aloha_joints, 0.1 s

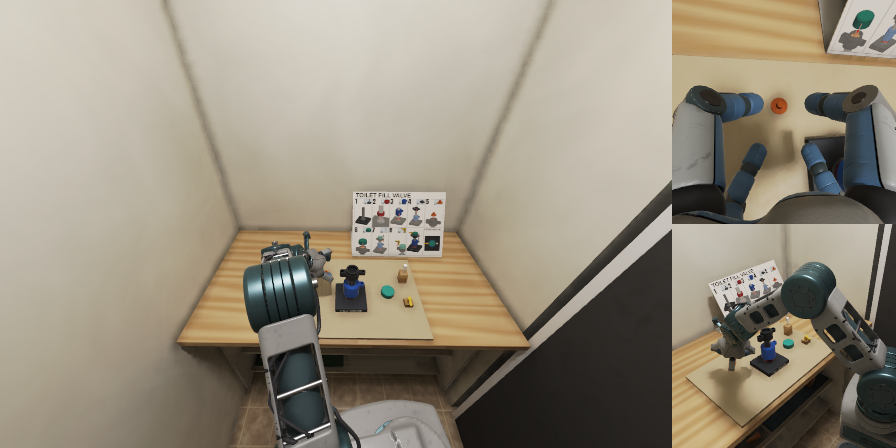R joints -88 80 36 97 25 15 140, 617 99 108, 52 -35 -78, -76 -60 -24, 66, tips 0 -42 157, 43 0 157, 0 42 157, -43 0 157. Torso joints 589. Base. Camera 26 148 756, 79 -15 -60, -18 -98 0
[-1.533, 1.398, 0.626, 1.684, 0.445, 0.258, 2.444, 0.41, 0.000, -0.042, 0.157, 0.043, 0.000, 0.157, 0.000, 0.042, 0.157, -0.043, 0.000, 0.157, 0.589, 0.000, 0.000, 0.000]

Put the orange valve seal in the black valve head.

[-1.539, 1.397, 0.672, 1.695, 0.449, 0.191, 2.477, 0.41, 0.000, -0.043, 0.157, 0.043, 0.000, 0.157, 0.000, 0.042, 0.157, -0.043, 0.000, 0.157, 0.589, 0.000, 0.000, 0.000]
